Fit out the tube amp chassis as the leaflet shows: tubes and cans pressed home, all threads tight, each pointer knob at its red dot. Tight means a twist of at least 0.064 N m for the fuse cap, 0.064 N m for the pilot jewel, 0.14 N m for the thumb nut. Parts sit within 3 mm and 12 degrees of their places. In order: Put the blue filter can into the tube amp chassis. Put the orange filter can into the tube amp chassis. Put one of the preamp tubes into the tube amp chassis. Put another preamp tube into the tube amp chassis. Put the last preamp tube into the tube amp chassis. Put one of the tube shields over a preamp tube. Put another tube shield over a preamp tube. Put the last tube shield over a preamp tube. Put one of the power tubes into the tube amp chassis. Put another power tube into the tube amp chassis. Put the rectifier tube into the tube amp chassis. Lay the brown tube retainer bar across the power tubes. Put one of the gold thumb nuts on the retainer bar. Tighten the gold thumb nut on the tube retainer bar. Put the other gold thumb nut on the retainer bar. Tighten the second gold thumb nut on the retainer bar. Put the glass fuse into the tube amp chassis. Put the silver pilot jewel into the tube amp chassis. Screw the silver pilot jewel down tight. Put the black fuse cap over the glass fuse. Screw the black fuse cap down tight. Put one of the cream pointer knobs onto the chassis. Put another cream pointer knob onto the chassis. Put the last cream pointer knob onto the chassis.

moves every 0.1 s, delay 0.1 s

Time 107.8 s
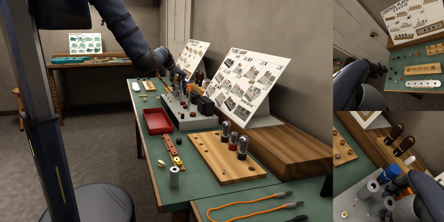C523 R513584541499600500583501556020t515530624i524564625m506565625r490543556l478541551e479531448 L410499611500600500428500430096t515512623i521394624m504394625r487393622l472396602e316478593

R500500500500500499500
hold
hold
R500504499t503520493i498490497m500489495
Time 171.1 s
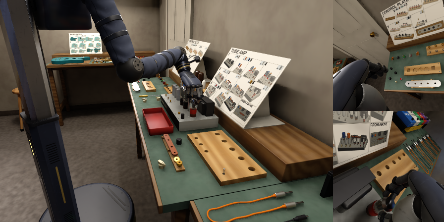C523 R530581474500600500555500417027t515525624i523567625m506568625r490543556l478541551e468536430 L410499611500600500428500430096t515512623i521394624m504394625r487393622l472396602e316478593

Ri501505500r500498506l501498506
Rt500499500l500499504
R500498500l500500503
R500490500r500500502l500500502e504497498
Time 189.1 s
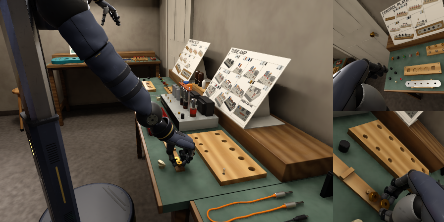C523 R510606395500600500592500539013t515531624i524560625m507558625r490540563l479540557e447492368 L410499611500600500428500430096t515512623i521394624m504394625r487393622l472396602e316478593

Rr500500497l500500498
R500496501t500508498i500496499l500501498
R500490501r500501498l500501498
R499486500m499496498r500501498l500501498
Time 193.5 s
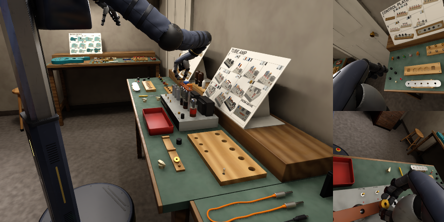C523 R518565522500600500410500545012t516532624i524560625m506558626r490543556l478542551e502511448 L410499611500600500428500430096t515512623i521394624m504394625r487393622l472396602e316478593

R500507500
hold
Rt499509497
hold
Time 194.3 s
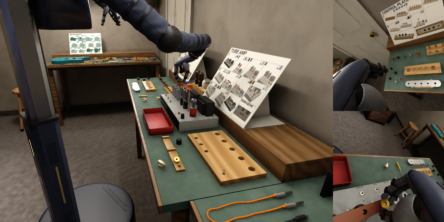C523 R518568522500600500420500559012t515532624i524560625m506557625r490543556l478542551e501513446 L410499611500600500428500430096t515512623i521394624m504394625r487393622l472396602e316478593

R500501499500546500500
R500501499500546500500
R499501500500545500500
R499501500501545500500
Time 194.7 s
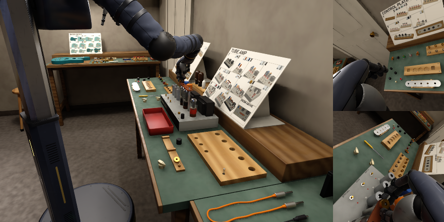C523 R518568522500600499473501596012t514532624i524560625m506558625r490543556l478542551e495517430 L410499611500600500428500430096t515512623i521394624m504394625r487393622l472396602e316478593

R499501500501546500500
R499501500500546500500t503510498e472522496
R499501501500545500500
R499501501500545500500
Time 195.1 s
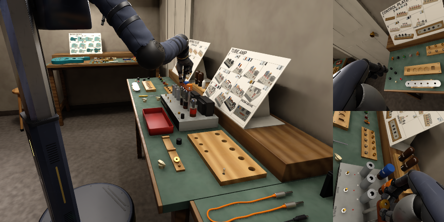C523 R518568521500600500538500593012t514532624i524560625m506558625r490543556l478542551e486523423 L410499611500600500428500430096t515512623i521394624m504394625r487393622l472396602e316478593

R499501501500546500500
R499501501500546500500
R499501501500546499500
R500501502499546499500
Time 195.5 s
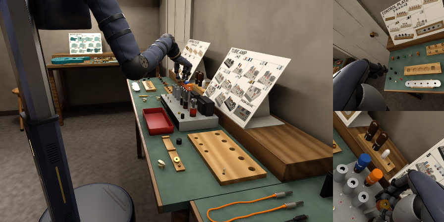C523 R518568521499600501587500550012t514531624i524560625m506558625r490543556l478542551e471534432 L410499611500600500428500430096t515512623i521394624m504394625r487393622l472396602e316478593

R499501502499545500500e482508544
R499500502500545500500e502499538
R500500502500546500500e505495539
R501500502499546500500
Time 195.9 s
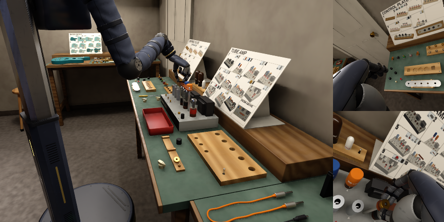C523 R518568521500600501599500486012t514532624i524560625m506558626r490543556l478542551e464538449 L410499611500600500428500430096t515512623i521394624m504394625r487393622l472396602e316478593

R501500502499542500500t503507498i499497499m500496498
R500500502499527500500t501503500i500499500m500499500
Rt500499500i500501500m500501500
R501500501500502500500t500498500i500502500m500502500
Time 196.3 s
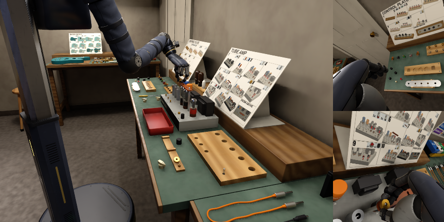C523 R518568521500600500581500441014t513531624i524561625m506559626r490543556l478542551e462536465 L409499611500600500428500430096t515512623i521394624m504394625r487393622l472396602e316478593

Rt500496500i500503500m500503500
Rt500496500i500505500m500504500
Rt501493500i500507500m500510499r500498504l501499504
Rt501496500i500506500m500508499r500499503l500499503
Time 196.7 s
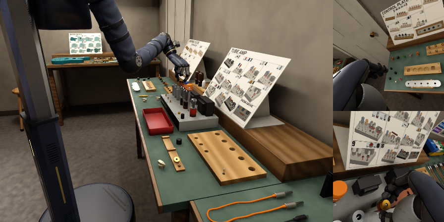C523 R518568522500600500581500441022t513527624i524565625m506563626r490543556l478542551e462536466 L410499611500600500428500430096t515512623i521394624m504394625r487393622l472396602e316478593

R500500500r500498507l501498506
Rt501500500r500499504l500499503
Rr500500504
Rr500500502l500500502
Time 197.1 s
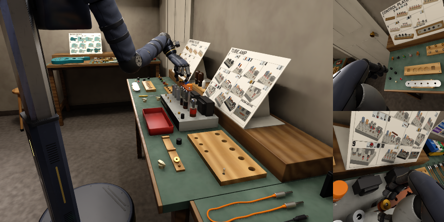C523 R518568522500600500581500441031t514524624i524569625m506570625r490541562l478539556e462536466 L410499611500600500428500430096t515512623i521394624m504394625r487393622l472396602e316478593

Rr500500502
Rr500500502
Rr500500502l501500502
R500500500500496499500r500499501
R499500499498477494500r500499501
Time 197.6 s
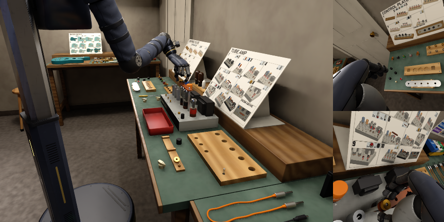C523 R518568522500600500581500441031t515524624i524570625m506570625r490541565l478539558e462536466 L410499611500600500428500430096t515512623i521394624m504394625r487393622l472396602e316478593

R497499498496457490500e510507447
R497499498498446493500
R499500498500444497500
R500500498500443500500e531482432
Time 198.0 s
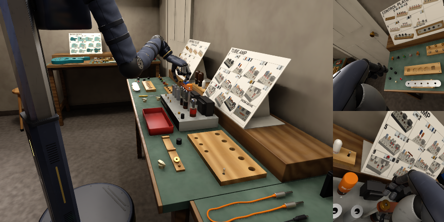C523 R518567522510599499599490490031t515524624i524570625m506570625r490540566l479539559e466537448 L410499611500600500428500430096t515512623i521394624m504394625r487393622l472396602e316478593

R500500499500443500500
R500500500501443501500
R500500500501444501500
R501498499501451501500
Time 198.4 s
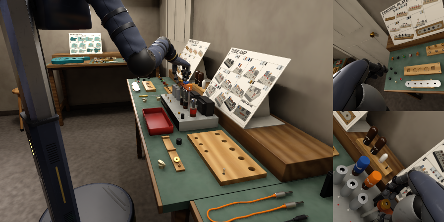C523 R518568521508600505574490567031t515524624i524570625m506570625r490540566l479539559e481527423 L410499611500600500428500430096t515512623i521394624m504394625r487393622l472396602e316478593

R502498499502459501500
R502498499502463501500
R502499499501465501500
R504499500500466501500e522477512
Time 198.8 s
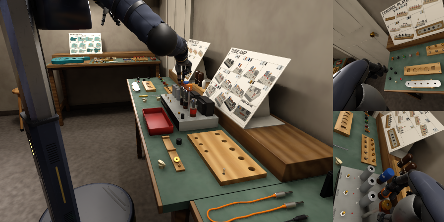C523 R517568521502600510519490598031t516524625i524570625m506570625r490540566l479539559e497509416 L410499611500600500428500430096t515512623i521394624m504394625r487393622l472396602e316478593

R505499500500466500500
R506499500501462500500t494501499
R506499501501457500500t490500500
R507498503501452500500t488498500
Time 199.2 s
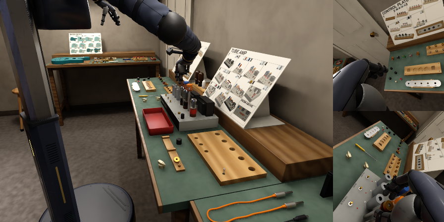C523 R516568520497600508468491594029t525526624i524570625m506570625r490540566l479539559e504504423 L409499611500600500428500430096t515512623i521394624m504394625r487393622l472396602e316478593

R508498504501447500500t487495501
R507499504501453501500t488500501i500495500m500495500
R501500503500473501500t498503500
R499499501500491500500t501505500i500495500m500495500
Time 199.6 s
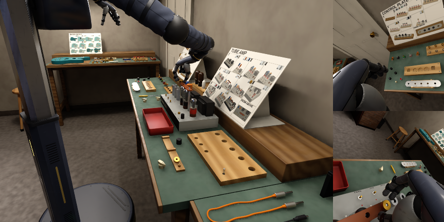C523 R518568521491599506415489551029t514525624i524569625m506569625r490540566l479539559e506505444 L410499611500600500428500430096t515512623i521394624m504394625r487393622l472396602e316478593

Rt501505500i500495500m500495500
Rt501504500i500495500m500495500
Rt501499500i500495500m500495500
Ri500494500m500495500
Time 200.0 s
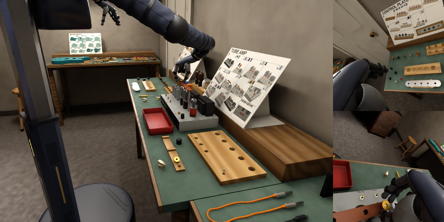C523 R518567521491599505411490544018t514529625i524562626m506562625r490540566l479539559e507504447 L409499611500600500428500430096t515512623i521394624m504394625r487393622l472396602e316478593

Ri500494500m501500500
R500500500500508500500t500501500i500498500m500499500
R500500499500530500500t500508498i499497498m500497498r500500499e498502464
R500501498500547500500t501514496i498495497m499494497r500500497l500500497
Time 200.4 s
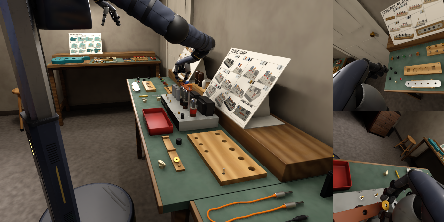C523 R518568522491599505413490548016t515528625i525557626m507560625r490540566l479539559e507505445 L410499612500600500428500430096t515512623i521394624m504394625r487393622l472396602e316478593

R500500497500550500500t503518495i498492497m500493497
R499500498500548500500t507517495i498491497m500493497r500500497l501500497
R498500499501544500500t508516496i498491497r500500497l501501498
R496500499501539500500t507512496l501501498e490501473
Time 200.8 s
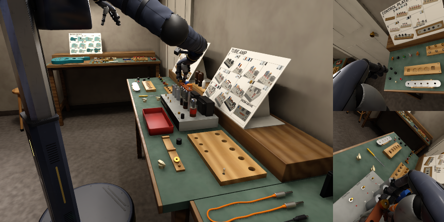C523 R519568521497600509463491593009t509534623i525559626m506558625r490540563l479539557e504504425 L410499611500600500428500430096t515512623i521394624m504394625r487393622l472396602e316478593

R495500499501536501500t505513496r500500497l500500498e481516481
R496500499501536501500r500500497l500500498e475526488
R496500500500537500500e471531495
R496499501500538499500r500501497l500501498
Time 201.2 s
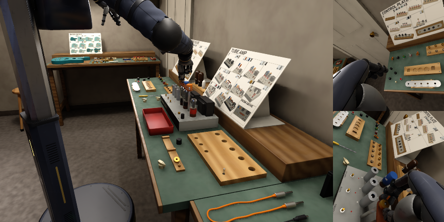C523 R519568521501599510517490598009t509534623i525559626m506558624r490540560l479540554e497509416 L410499611500600500428500430096t515512623i521394624m504394625r487393622l472396602e316478593

R496500501500544500500
R496500501500552500500
R497499502500557500500t506512497r500501499l500501499
R497499502500557499500
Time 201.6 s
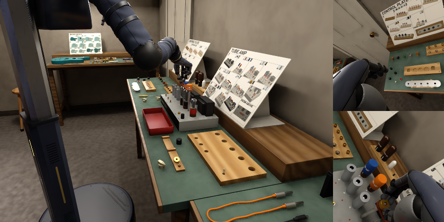C523 R518568521507599507573490568009t509535623i525559626m506558624r490541557l479541552e481526421 L410499611500600500428500430096t515512623i521394624m504394625r487393622l472396602e316478593

R498500502499557499500e464526565
R498500503499557500500r499501499l500500499e478512568
R499500503499557500500
R500500503499555500500t505510497i498492497m500496498e487495569
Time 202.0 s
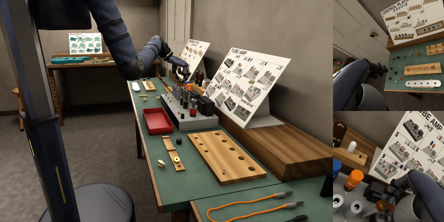C523 R518568521510599500599490492008t509535623i525559626m506557624r490542556l478542551e466538446 L409499611500600500428500430096t515512623i521394624m504394625r487393622l472396602e316478593

R499499503499538500500t502505499i499497499m500499500
R499499502499516500500t501500500i500501500m500501500r501499501l500500501
Rt501498500i500502500m500502500
Rt501497500i500503500m500503500
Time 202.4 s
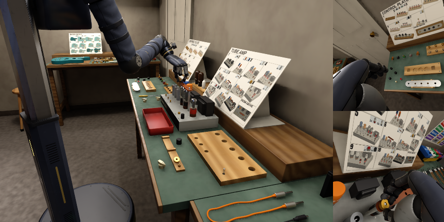C523 R518568521509599494580490442010t508534623i525560626m506558625r490542556l478542551e462536465 L410499611500600500428500430096t515512623i521394624m504394625r487393622l472396602e316478593

Rt501496500i500504500m500504500
Rt503490501i500509500m500510500r500499502l501499502
Rt505492501i499508499r499501504l501499503
Rt505495501i499505500m500506501r499499506l501497504
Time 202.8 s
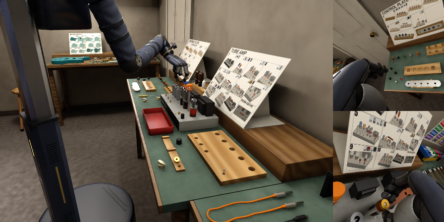C523 R518568521509599494580490442020t509529623i525565626m506563624r491541557l478541552e462536465 L410499611500600500428500430096t515512623i521394624m504394625r487393622l472396602e316478593

Rt504499501i499501500m500502501r500499503l500499504
Rr500500502l500500503
Rr500500502l500501503
Rl500500502
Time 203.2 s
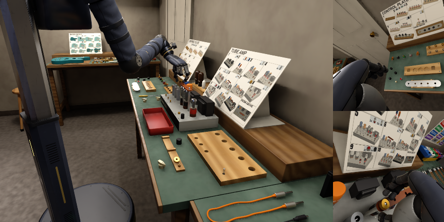C523 R518568521509599494580490442031t514524624i524570626m507569625r490540562l478539557e462536466 L410499611500600500428500430096t515512623i521394624m504394625r487393622l472396602e316478593

Rr500500502
Rr500500502
R500500500500499500500r500500502l501500501
R501500499500482500500
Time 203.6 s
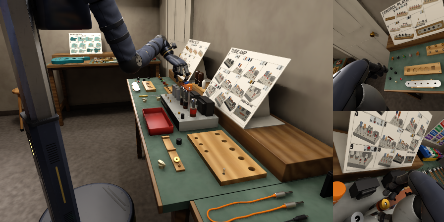C523 R518568521508599494581490442031t514524625i524570626m507569625r490540565l478540559e462536466 L410499611500600500428500430096t515512623i521394624m504394625r487393622l472396602e316478593

R501500499500460500500
R500500498500447500500e517502435
R500500497500444500500
R500500497500443500500
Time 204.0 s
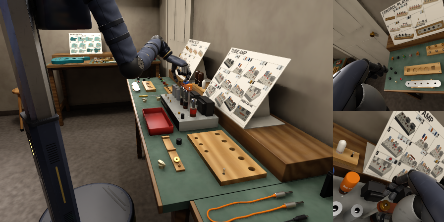C523 R518568522511599499599489496031t515524625i524570626m506569625r490540566l479540560e466537449 L410499611500600500428500430096t515512623i521394624m504394625r487393622l472396602e316478593

R499500499501443500500e536474436
R499499500501443501500
R500499500501444501500
R501499500501450501500
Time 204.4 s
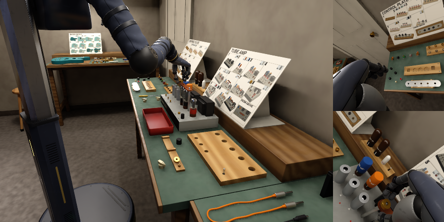C523 R518568521508600506570490571031t515524625i524570626m506569625r490540566l479540560e480527423 L410499611500600500428500430096t515512623i521394624m504394625r487393622l472396602e316478593

R502499499501457501500
R502499499501462501500
R503499499501464501500
R504499499501466500500
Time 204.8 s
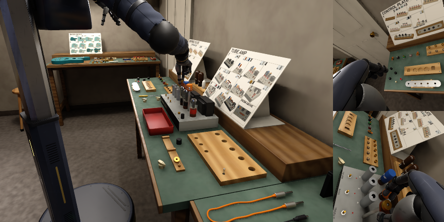C523 R517568521502600509515491598031t517524625i524570626m506569625r490540566l479540560e497510416 L410499611500600500428500430096t515512623i521394624m504394625r487393622l472396602e316478593

R505499499501466500500
R505499500500463500500t493500499
R506499501500456500500t490499499
R507498502501451500500
